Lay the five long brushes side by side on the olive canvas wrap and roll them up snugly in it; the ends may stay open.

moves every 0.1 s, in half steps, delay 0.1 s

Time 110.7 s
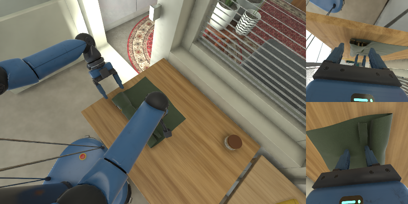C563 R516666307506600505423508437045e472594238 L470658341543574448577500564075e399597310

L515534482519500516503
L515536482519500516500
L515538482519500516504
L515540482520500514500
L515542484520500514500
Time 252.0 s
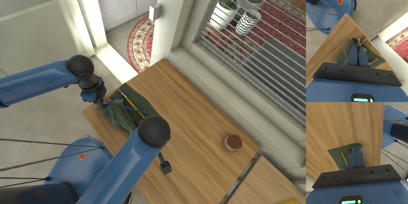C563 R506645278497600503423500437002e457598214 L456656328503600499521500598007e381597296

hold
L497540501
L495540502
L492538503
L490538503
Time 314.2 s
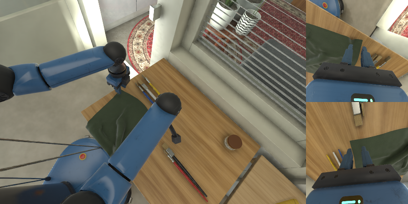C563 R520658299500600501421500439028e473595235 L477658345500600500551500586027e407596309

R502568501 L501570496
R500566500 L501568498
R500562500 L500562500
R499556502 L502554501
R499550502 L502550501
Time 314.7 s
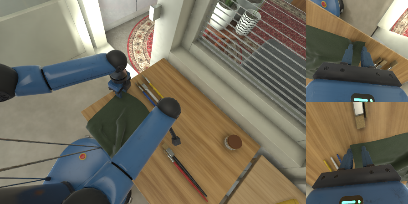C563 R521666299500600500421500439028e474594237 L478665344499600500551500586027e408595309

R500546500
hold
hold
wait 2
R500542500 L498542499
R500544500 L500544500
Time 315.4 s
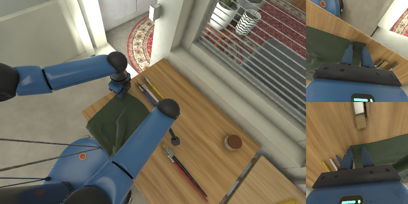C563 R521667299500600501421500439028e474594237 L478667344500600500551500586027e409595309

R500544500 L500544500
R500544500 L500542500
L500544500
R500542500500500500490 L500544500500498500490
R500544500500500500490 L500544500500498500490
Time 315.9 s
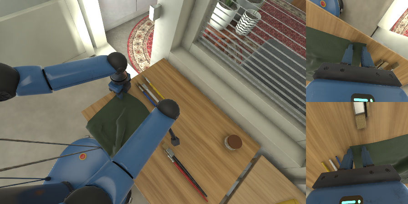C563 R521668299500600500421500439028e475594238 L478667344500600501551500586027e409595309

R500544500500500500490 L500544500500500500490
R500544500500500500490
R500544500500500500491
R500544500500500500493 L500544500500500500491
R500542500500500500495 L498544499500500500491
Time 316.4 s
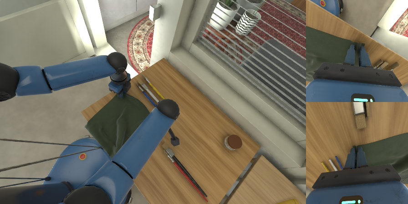C563 R521668299500600500421500439010e475594238 L478667344500600501550499586017e409595309

L498544499500500500491
R502544501
L500544500499500502495
hold
hold
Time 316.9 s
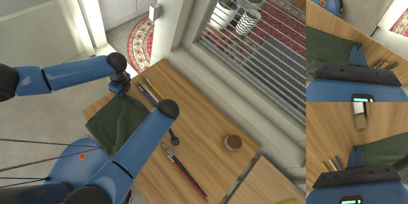C563 R521668299500600500421500439002e475594238 L478667344500600501550500586002e409595309

hold
hold
hold
R502542501 L500546500
hold
R502544501 L500544500
hold
hold
hold
hold
hold
hold
hold
hold
R502542501 L500546500
hold
R500544500 L500544500
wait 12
L500546500
hold
L500544500
hold
hold
hold
hold
hold
hold
hold
hold
R503534499 L501534498499506497500
R503522499499498502500 L503522499499510497500
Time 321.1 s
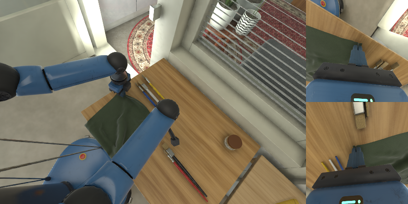C563 R521668299500600500421500439002e475594238 L478667344500600500551500586002e409595309

R500510496500498500500 L503508499501512498500
R495502491 L501500496500512500500
R490494487503498499500 L497496492503514499500
R488488487503498497500 L490492492503516497500
R483482483501498496500 L483486489503516497500
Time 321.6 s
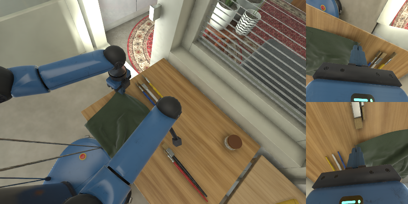C563 R520658297500600502422501437002e472595234 L478658343502600501561498579002e406596308

R478478479501498496500 L481480484503514497500
R472476474504500495500 L478478480505514498500
R468476468505500493500 L473474476506512496500
R463474462505500493500 L468472468506512496500
R459472458504500495500 L461472463504510495500
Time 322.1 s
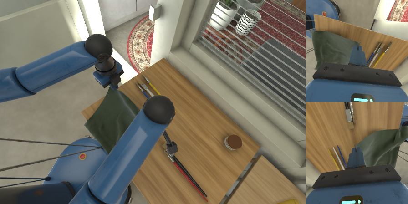C563 R513641290506600505423508437002e464597224 L472640338506600506571492570002e397597303

R453478456504498495500 L455476461504508495500
R449484454504498495500 L450482459504508495500
R447490454503500497500 L446488457504506495500
R446498453503500497500 L447496455503504497500
R444506450501500496500 L447506455503504497500
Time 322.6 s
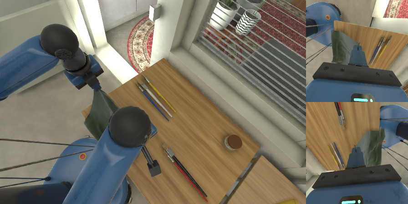C563 R499625278510599510424514437002e454597209 L458624327512599509575485565002e381597297

R446514453501500498500 L448514456
R448522456501500498500 L450522459501502498500
R450530459 L451528461
R454536463 L456534463
R461540468 L463540468
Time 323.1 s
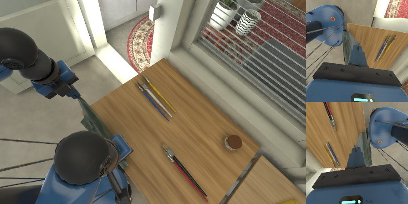C563 R485619265513599511424517437002e448593192 L444618315514598511576482563002e364593294

R468544472 L468546472
R473546476 L473548476
R479548483502500501500 L478548480
R485548488 L482546485
R490544492 L490544492
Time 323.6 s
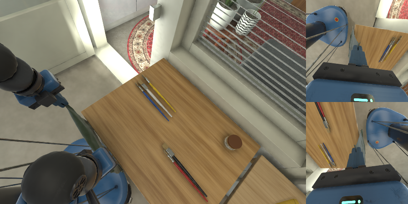C563 R477621259513599511424517437002e448589179 L436620308514599511576483563002e352589297

hold
hold
hold
hold
hold
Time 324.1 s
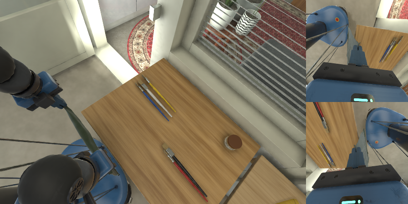C563 R476621258512599512424517437002e449588177 L436620308514599510576483563002e350588298

hold
hold
hold
hold
hold
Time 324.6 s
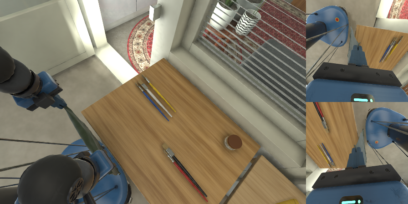C563 R476621258512599512424517437002e449588177 L436620308514599510576483563002e350588298

hold
hold
hold
hold
hold
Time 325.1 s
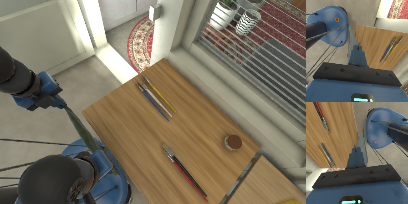C563 R476621258512599512424517437002e449588177 L436620308514599510576483563002e350588298

hold
hold
hold
hold
hold
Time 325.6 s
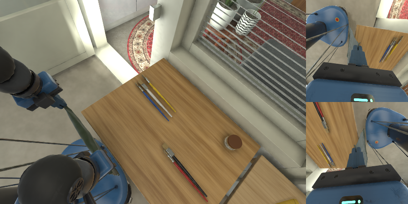C563 R476621258512599512424517437002e449588177 L436620308514599510576483563002e350588298

hold
hold
hold
hold
hold
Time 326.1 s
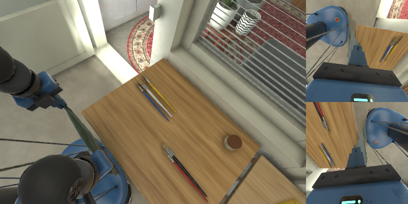C563 R476621258512599512424517437002e449588177 L436620308514599510576483563002e350588298

hold
hold
hold
hold
hold
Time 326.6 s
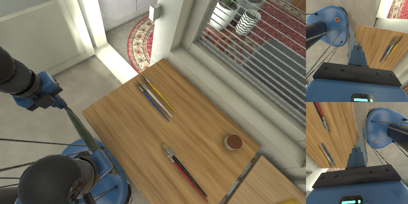C563 R476621258512599512424517437002e449588177 L436620308514599510576483563002e350588298

hold
R501548503 L502550501
R503558503497500501500 L503560503499500502500
R507566505497500503500 L505568504
R509572506497500503500 L506572507497502503500
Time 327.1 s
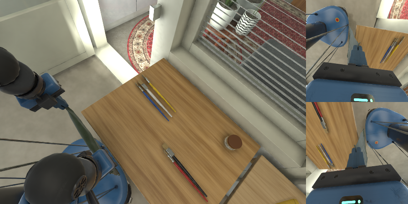C563 R477624259512599510424516437002e449588178 L436623308513599510576484563002e351588297

R510580508499500504500 L510578508497502503500
R513584511498500506500 L513584510497500503500
R516588515496500505500 L519588512496500505500
R521590519496500505500 L522590515496500505500
R526592521496500505500 L528592522496500505500
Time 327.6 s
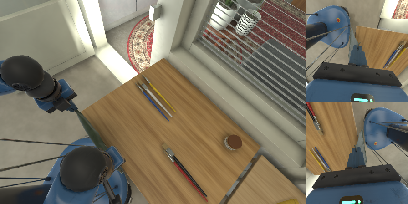C563 R480636262507599507423510437002e446590183 L440635311509599506577489563002e355590294

R531592525496500505500 L531592525496500505500
R536592529497500503500 L534590528496500505500
R540590531497500503500 L537588532
R543586534497500503500 L542586536499500504500
R545582539497500503500 L546584537499500504500
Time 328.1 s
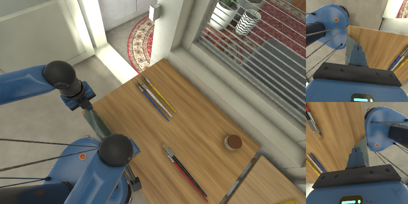C563 R490651269503600503423505436002e448595197 L449649319505600503577495563002e368595293

R549578541497500503500 L550580541497500503500
R552574542499500504500 L552576542497500503500
R554570543499500502500 L552570542
R552566542499500502500 L552564542499500502500
R550562541 L550558541
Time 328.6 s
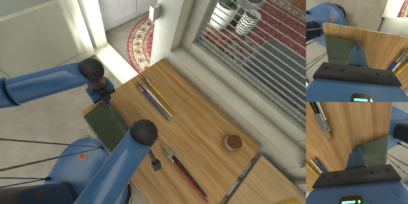C563 R504661281500600501423501436002e457598214 L463660330501600500577499563002e387598299

R548558542 L549554539
R546554542498500499500 L547552538500500500500
R543550538 L543550538
R539546532 L538548534
R534544528 L534548528
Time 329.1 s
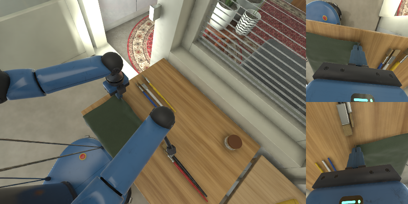C563 R517665292499600500423499436002e468596229 L476664341500600500577500563002e404596306

R529544524 L529546524
R524544520 L524544520
R519542516 L519542516
R516542513 L516542513
R513544510 L513544510
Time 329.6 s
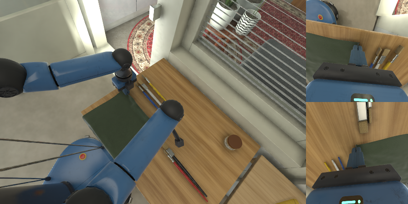C563 R524666298499600500423499436002e475594237 L483665347501600500577500563002e413594311

R510544508 L510544508
R506542507 L507544505
R503542503 L505542504
hold
hold
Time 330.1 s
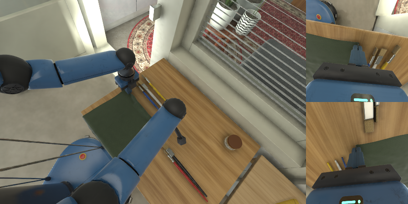C563 R526667299499600500423499436002e477593240 L486666348501600500577500563002e416593313

L500540500
hold
hold
hold
hold
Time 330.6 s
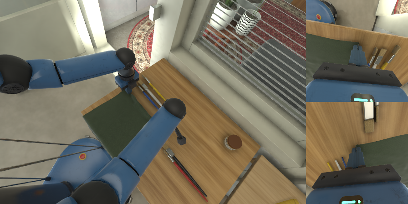C563 R526667299499600500423500436002e477593240 L486666348501600500577500563002e416593313

hold
R500536500503500497500 L500536500503500497500
R500530500507500492500 L500530500507500492500
R498526499511500487500 L500526500510500487500
R498524499513500484500 L500524500512500485500
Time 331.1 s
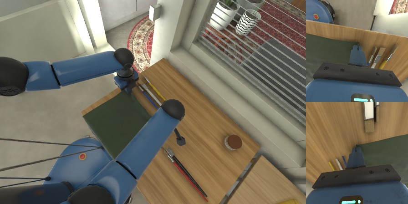C563 R526666299503600504423505436002e476594238 L486665348505600503577494563002e414594312

R500524500514500482500 L500524500515500482500
R502524501516500481500 L502524501517500479500
R504524501520500478500 L501524503520500478500
R504524501520500476500 L503524503520500476500
R504526501520500476500 L503526503521500474500
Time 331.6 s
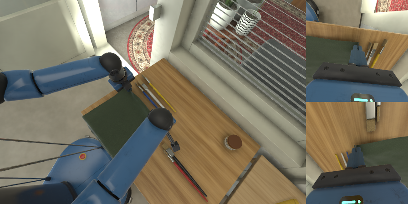C563 R526662300522596519426529439002e467597227 L486661349523596519574470561002e402597306

R504528501521500474500 L501528503521500474500
R501530503520500476500 L501530503520500476500
R501532503520500478500 L504532501520500478500
R503532503517500479500 L506532502517502479500
R504534501516500481500 L503534503514502480500
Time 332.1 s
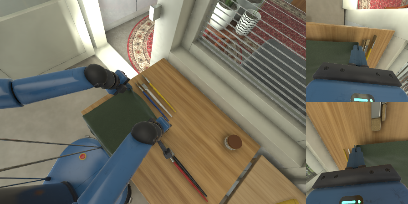C563 R527659300542583536436555447002e459598216 L486658349543583535564444552002e390598300

R502536501513500484500 L501538503512500485500
R502538501509500488500 L502540501511498489500
R500540500505500493500
R500540500 L500540500501500496500
hold
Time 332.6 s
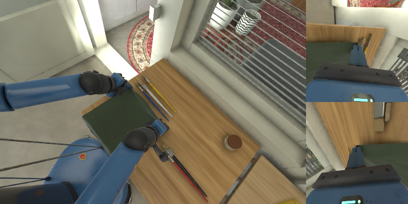C563 R527658300551575542443567452002e456597211 L487657349552574542557433547002e385597298

hold
hold
hold
hold
R499548502 L500546500499500502500
R501556503499500502500 L502554501
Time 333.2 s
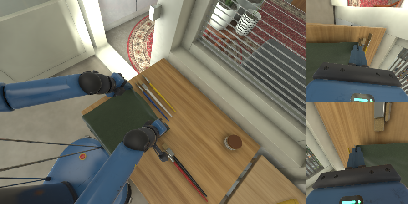C563 R527658301551575543443567452002e456597211 L487658349552574542557433547002e385597298

R502560501496500505500 L502560501496500505500
R502562501492500510500 L500562500493500508500
R502562501490500513500 L500562500491500512500
R502560501488500515500 L502560501488500515500
R500556500487500516500 L502556501487500516500
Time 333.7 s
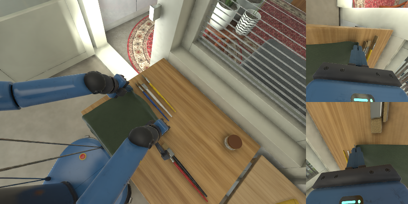C563 R528664301545581538438559449002e458598215 L487663350547580538562440551002e389598299

R500552500488500515516 L500550500488500515516
R498544499493500508500 L498542499492500510500
R498536499497500503500 L500536500
hold
R501538498
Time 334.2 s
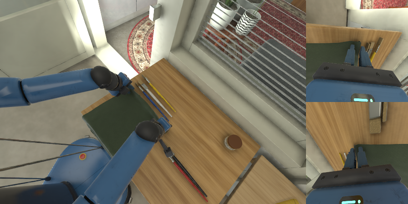C563 R528666301538587532433549445018e461598220 L488665350539586531567450555018e394598301

hold
hold
hold
hold
hold
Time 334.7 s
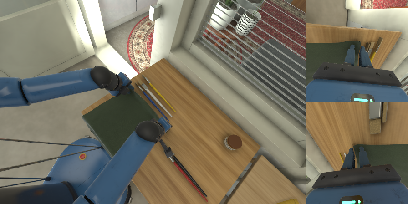C563 R528666301538587532433549445018e461598220 L488665350539586532567450555018e394598301

R499530497499500502505 L497532497499500502500
R498522493499500504500 L497526497497500503505
R500516485496500505500 L499520497496500505500
R502514477493500508509 L500516500494500509503
R508510469491500512500 L503512499491500512500
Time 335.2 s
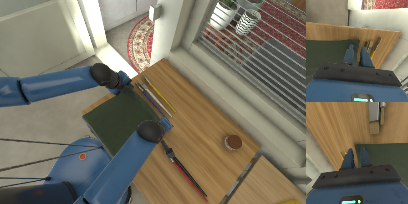C563 R528661299535589530432546443027e461598219 L487661349536588530568453556023e394598301

R512508458489500513505 L505510498488500515500
R519508445485500516500 L511512500485500516500
R523512436484500519504 L515516500484500519500
R529520432483500521500 L521520502483500521500
R532528429483500521504 L525526503483500521500
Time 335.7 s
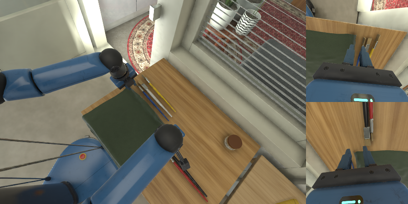C563 R532653284521596519426528439036e461598219 L490654349522596518574472561021e403597305

R533536427481500521500 L526534506483500521500
R532544431482500519500 L526538506484500519505
R526554439485502516500 L526544506487500516500
R521558448488502515500 L526550504489500513500
R517560457489500511500 L522552504492500510500
